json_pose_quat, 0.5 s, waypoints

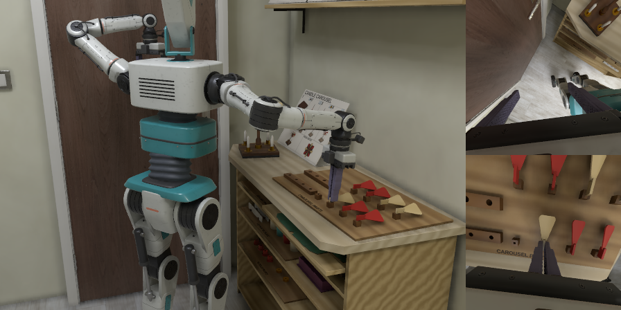R 110 -603 894, -6 5 -100, -59 -81 -1, 5. L 262 326 1198, 0 0 -100, 0 -100 0, 128. Base. Camera -1308 -1155 1492, 79 53 -29, 56 -83 -1
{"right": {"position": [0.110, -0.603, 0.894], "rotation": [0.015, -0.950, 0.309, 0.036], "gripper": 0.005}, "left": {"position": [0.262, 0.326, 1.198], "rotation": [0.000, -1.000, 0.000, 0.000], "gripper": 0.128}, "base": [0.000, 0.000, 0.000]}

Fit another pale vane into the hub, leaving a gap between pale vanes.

{"right": {"position": [0.124, -0.588, 0.940], "gripper": 0.000}}
